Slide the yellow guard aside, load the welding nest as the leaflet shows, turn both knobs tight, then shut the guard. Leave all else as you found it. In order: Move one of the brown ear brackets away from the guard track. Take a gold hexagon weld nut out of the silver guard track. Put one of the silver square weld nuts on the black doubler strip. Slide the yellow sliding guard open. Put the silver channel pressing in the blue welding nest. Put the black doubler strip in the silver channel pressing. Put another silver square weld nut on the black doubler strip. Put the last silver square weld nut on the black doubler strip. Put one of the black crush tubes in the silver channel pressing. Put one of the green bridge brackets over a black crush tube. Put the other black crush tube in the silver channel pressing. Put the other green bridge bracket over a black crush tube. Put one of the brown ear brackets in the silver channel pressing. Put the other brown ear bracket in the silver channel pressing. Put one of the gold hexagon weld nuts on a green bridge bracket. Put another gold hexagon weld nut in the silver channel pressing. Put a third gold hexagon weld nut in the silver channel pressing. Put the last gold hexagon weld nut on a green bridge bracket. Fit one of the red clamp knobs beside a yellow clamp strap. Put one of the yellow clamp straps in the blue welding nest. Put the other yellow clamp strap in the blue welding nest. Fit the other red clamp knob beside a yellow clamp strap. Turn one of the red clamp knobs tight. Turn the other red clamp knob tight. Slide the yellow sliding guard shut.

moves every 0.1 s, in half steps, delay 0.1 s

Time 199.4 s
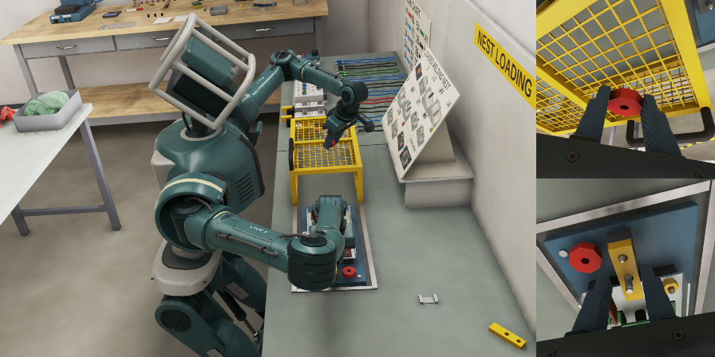C532 R519734511501597525400500505030e503661427 L529702612468589532429500430033e499648652

R553468459484488498500e500466506
R569486449478484500504
R577492443476480498500
R577492439474480498500
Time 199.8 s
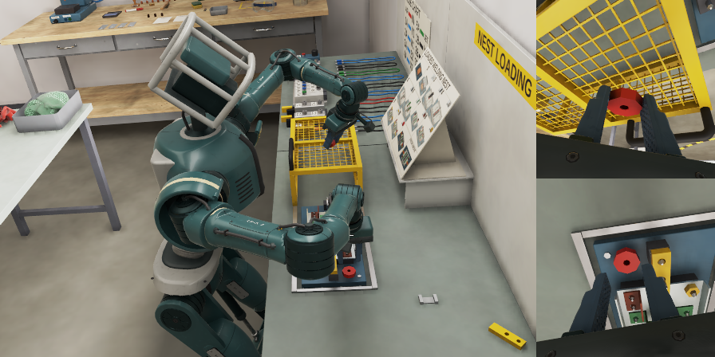C532 R529729504501599515400502497034e503655427 L529702612468589532429500430033e499648652

R577490437474482495500
R577490437474482495500
R579492438476480496500
R579494440476480498500
